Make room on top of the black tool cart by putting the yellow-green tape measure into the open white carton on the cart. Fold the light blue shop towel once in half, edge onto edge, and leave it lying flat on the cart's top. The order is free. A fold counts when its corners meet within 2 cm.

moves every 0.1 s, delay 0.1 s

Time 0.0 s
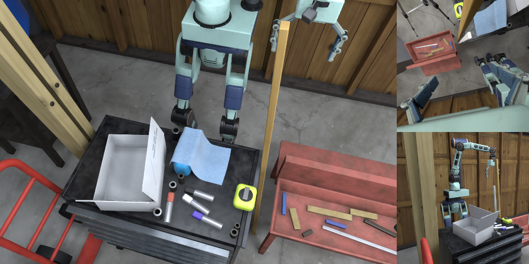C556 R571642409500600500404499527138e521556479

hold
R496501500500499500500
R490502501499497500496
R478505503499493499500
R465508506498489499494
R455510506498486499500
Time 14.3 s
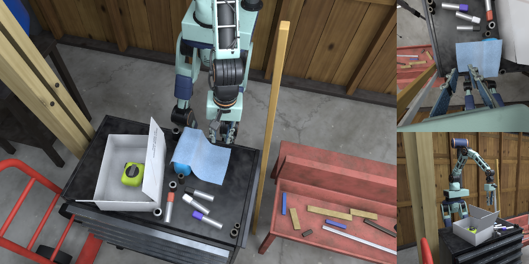C556 R519703380500600500401500511031e513573446

R511552503499510499500
R510551503500509500500
R507545501500506500500
R503538500499503500500
R500527500
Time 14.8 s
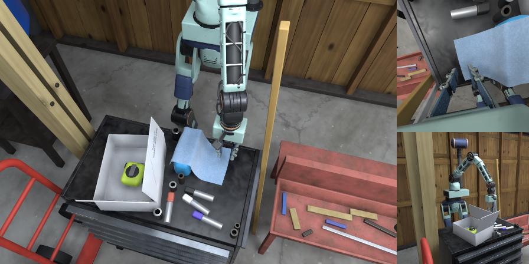C556 R524730381500600501404500527031e518588433

R500517500
R500508500
hold
hold
hold
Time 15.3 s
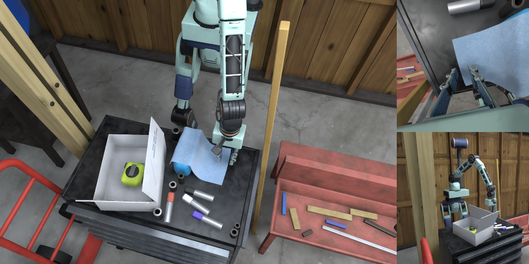C556 R524736381500600500404500527031e519593430

R500501499
R499505498
R498508497
R498510498
R499511499
R500508500
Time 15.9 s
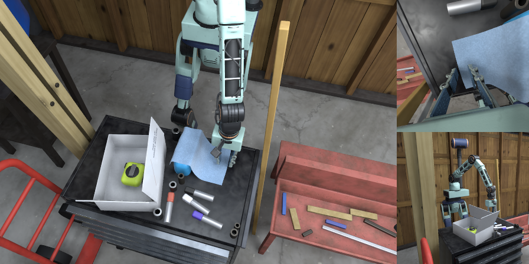C556 R523739380500600500404500527032e519596428

R501504500
R500503500
R500503500
hold
hold
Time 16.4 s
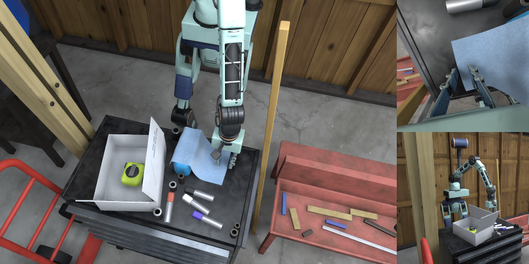C556 R523741380500600500404500527031e519597427

hold
R500502501
hold
R500502500500500499476
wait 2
R501502501500500500500
hold
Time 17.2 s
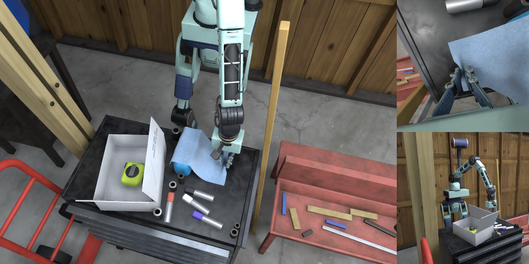C556 R523742380500600500404500527005e519597427

R500501501
R499502500
hold
R500502500
R500503500
hold
hold
R500502500
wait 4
R500503500
hold
hold
R500502500
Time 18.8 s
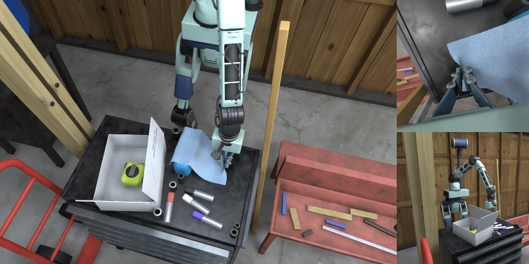C556 R523742380500600500404500527005e519598427

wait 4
R500503500
hold
hold
R500502500
hold
hold
hold
R500503500
hold
R500502500
hold
hold
R500503500
hold
hold
R500502500
hold
hold
hold
R500503500
hold
hold
R500502500
hold
hold
R500502500500500500495
